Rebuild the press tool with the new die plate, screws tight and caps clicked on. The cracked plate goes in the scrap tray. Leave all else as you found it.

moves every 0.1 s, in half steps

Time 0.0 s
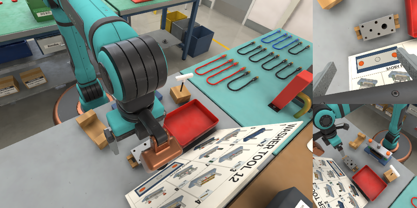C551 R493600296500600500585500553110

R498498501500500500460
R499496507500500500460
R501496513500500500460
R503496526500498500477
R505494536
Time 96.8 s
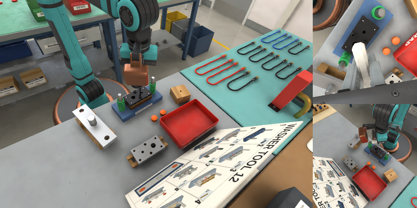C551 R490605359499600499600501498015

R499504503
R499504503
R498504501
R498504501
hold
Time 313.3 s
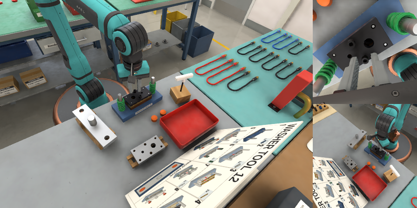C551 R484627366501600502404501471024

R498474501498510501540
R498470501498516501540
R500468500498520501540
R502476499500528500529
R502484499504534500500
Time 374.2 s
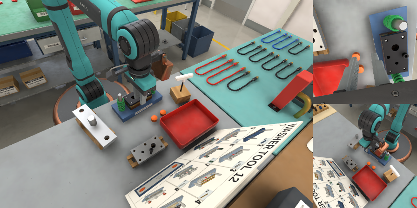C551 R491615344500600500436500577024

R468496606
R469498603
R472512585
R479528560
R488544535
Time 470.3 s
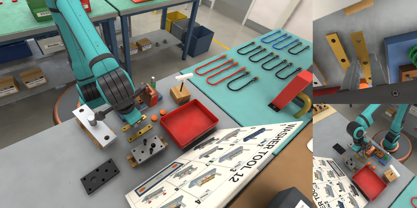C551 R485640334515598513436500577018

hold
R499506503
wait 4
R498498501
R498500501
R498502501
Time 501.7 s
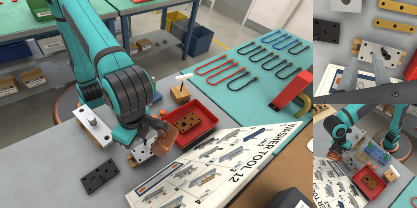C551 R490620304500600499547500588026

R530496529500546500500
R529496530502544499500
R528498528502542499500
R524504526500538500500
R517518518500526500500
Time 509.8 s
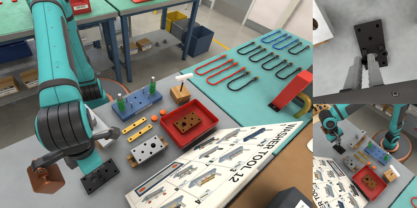C551 R460631289500600499564500423012

R500506500
R500506500
R500506500
R499506503
R499506503
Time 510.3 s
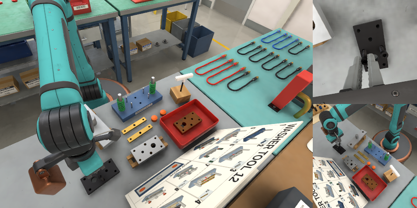C551 R460633289500600499564500423012

R499506503
R499506503
R500508500
R500508500
R500506500
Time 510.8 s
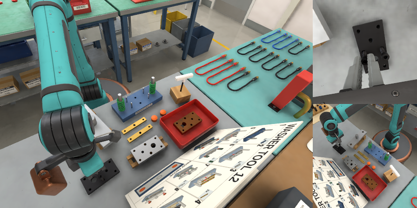C551 R460635289500600499564500423012

R499498503
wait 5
R499498503500500500515
R501498502500500500512
hold
hold
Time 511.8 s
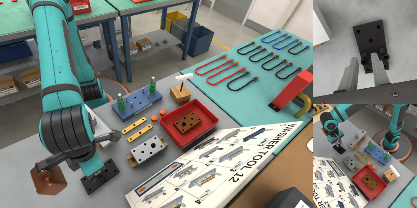C551 R460635289500600499564500423024

R498498501
hold
hold
hold
R499490503
R499480503
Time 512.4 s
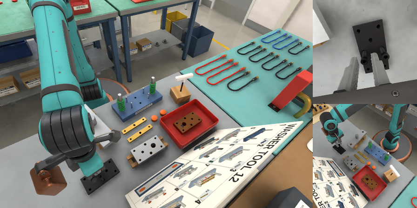C551 R460635289500600499564500423024

R499466503
R502454503500500500540
R507444505500500500540
R517440509498500501538
R533448518494502506500
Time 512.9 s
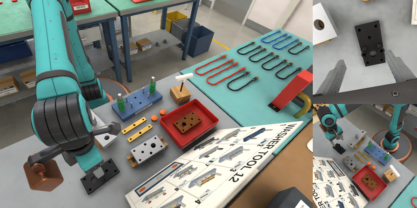C551 R461625289499600499564500423072

R553462528493504511500
R570480534488504516500
R579496538488504516500
R582504539487504517500
R580508540487504517500
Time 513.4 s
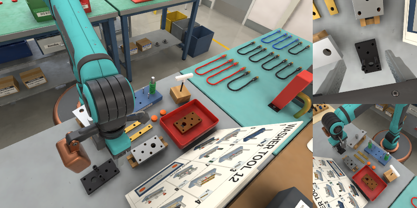C551 R476622296488599491562500421072

R582510539487504517500
R582512539487504517500
R582512539488506516500
R581512537488506516500
R572516533490504515500
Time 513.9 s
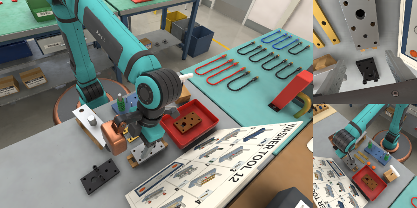C551 R493625304475595482559500419072

R561522527489504513500
R539532519
R520538511
R506538506
R501528502
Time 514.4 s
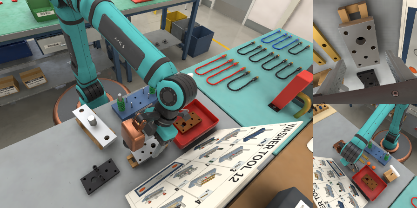C551 R500632307470593479558500418072

R498516501
hold
hold
hold
R498498501500500500496
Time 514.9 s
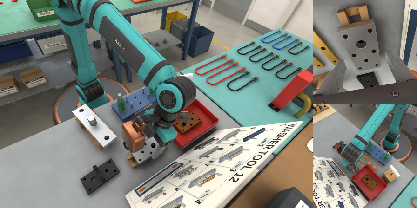C551 R500634307471593479558500418069

R498500501
R497504499
R498508501
R498512501
R498512501
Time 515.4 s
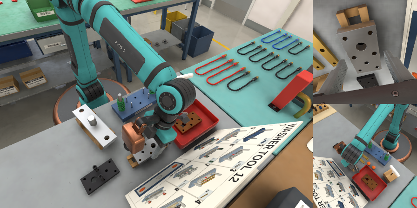C551 R500635307471593479558500418068

R498512501
R497512502
R497510502
R497510502
R498508501
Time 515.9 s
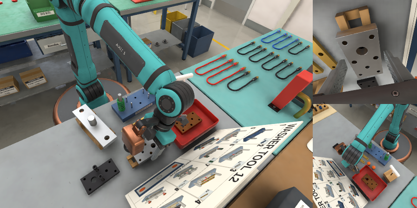C551 R500638307471593479558500418068

R498508501
R500506500
hold
R498502501
hold
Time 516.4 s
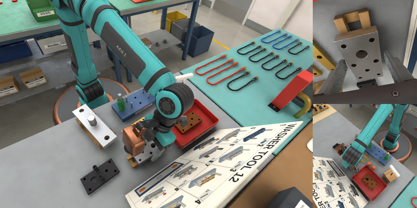C551 R500640307471593479558500418068

hold
hold
R498496501500500500460
R498496501500500500460
R498498501500500500460
R498498501500500500490
R498498501500500500490
R498498501500500500490
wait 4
R498496501
R498494501
R498492501
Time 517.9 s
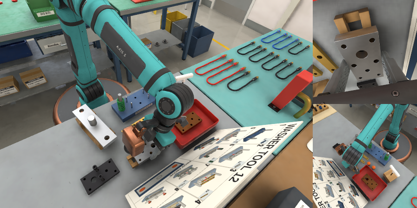C551 R500640307470593479558500418056

R498488501
R498484501
R498478501
R498476501
R498474501
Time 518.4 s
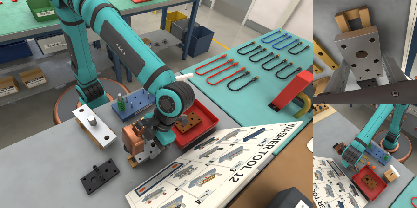C551 R500637307471593479558500418056

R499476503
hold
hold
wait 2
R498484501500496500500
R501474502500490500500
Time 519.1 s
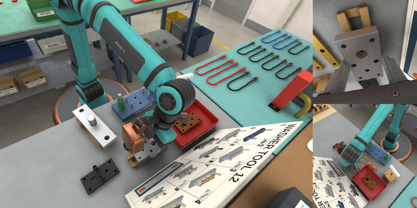C551 R500635307471593479558500419056

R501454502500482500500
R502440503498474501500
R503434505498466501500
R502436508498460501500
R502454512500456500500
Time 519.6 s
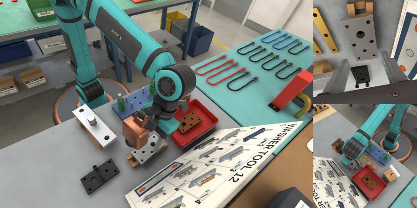C551 R500625307475593474572500431057

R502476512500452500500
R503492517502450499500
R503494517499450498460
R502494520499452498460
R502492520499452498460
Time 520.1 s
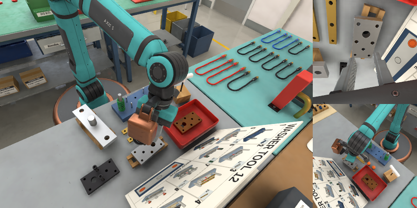C551 R501622310485593467592500460021

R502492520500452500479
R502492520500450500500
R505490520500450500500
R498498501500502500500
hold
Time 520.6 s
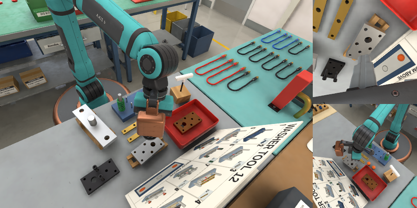C551 R502620314496593464600501491000

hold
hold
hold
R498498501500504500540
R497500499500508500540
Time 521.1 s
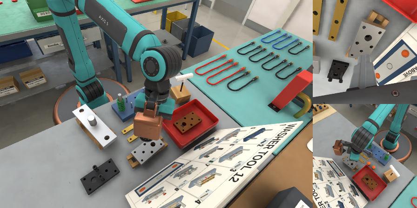C551 R502621313492593464598501479000

R498504497500514500540
R494506494500520500540
R495508491499528498532
R494510490499534498500
R494512490499540498500
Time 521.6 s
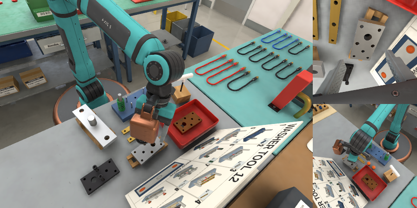C551 R501623311487593466593500464072

R494514490500542500500
R493516488500544500500
R493516488500542500500
R494522490500540500500
R495528491500534500500
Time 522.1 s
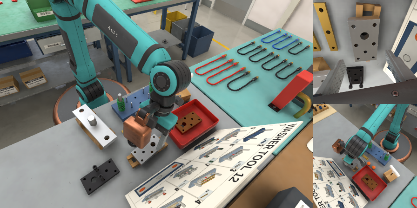C551 R500627308478593471578500438072

R496532493500526500500
R497534495500518500500
R498530497
R497522499500506500500
hold
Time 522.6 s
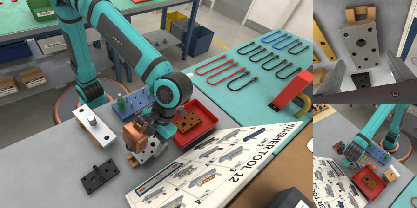C551 R500633307474593475569500428072

R498504501500502500500
hold
hold
hold
hold
R497498499500500500496
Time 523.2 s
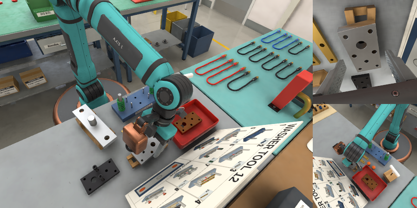C551 R500634307474593475569500427072

R497502499
R497506499
R498512501
R498512501
R498512501
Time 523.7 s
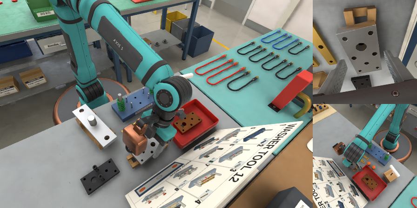C551 R500636307474593475569500427068

R498510501
R497510502
R497508502
R498508501
R498506501
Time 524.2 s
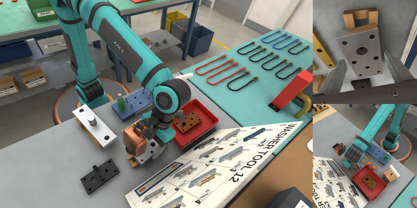C551 R500638307474593475569500427068

R498506501
R498504501
R498502501
hold
R498500501
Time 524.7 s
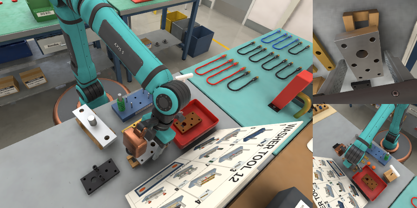C551 R500640307474593475569500427068

hold
hold
hold
R498498501500500500460
R498498501500500500460
R498498501500500500460
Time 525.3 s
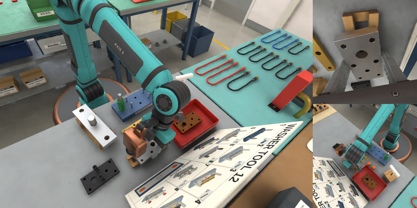C551 R500640307474593475569500427056

R498498501500500500490
R498498501500500500490
R498498501500500500490
hold
hold
hold
hold
hold
R498500501
R498502501
hold
R498504501
R498506501
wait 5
R498502501
R498498501
R498494501
R498488501
R498480501
R498472501
R499468503
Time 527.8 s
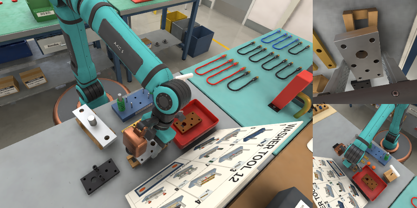C551 R500638307474593475569500427056

R499468503
R499466503
R498466501
R498466501
R498470501
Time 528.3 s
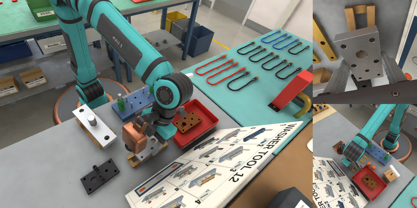C551 R500632307474593475569500427056

R498472501
R498472501
R498476501
R499480503
hold
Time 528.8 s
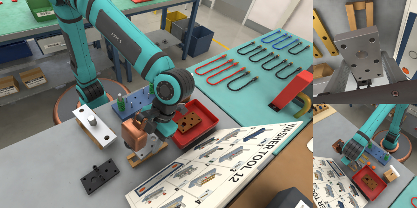C551 R500629307474593475569500427056

R499490503
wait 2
R498494501500498500500
R499494503500496500500
R498494504500492500500
R499494505500488500500
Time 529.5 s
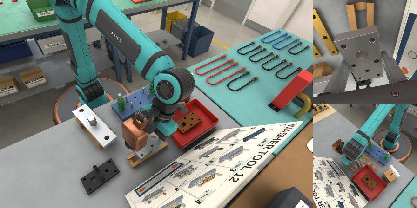C551 R500628307474593475570500429056

R499494505499484498500
R501492506499480498500
R502492508499478498500
R502492508498474501500
R501494511498470501500
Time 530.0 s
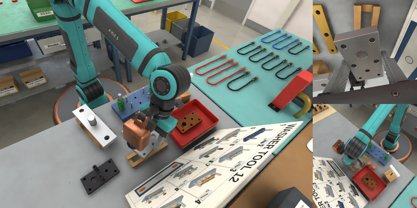C551 R500628308478593471580500439056

R501494511498466501500
R502492512500464500500
R502492512500464500500
R502494512500464500500
R501494513500464500500
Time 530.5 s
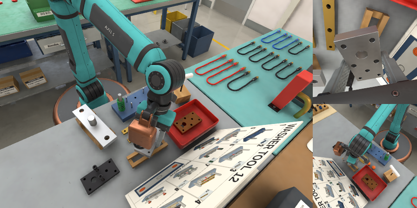C551 R501628310486593467592500461056

R502492512499464498500
R502492512499464498500
R502494512500464500500
R501494513500464500500
R501492513500464500500
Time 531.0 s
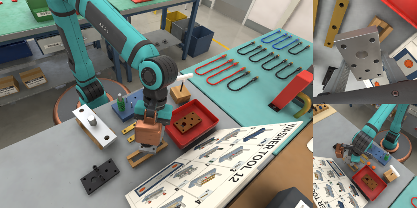C551 R502628313495593464599500487056

R501492513499464498500
R502492515500464500500
R502494515500464500500
R502492515500464500500
R501494513499464498500
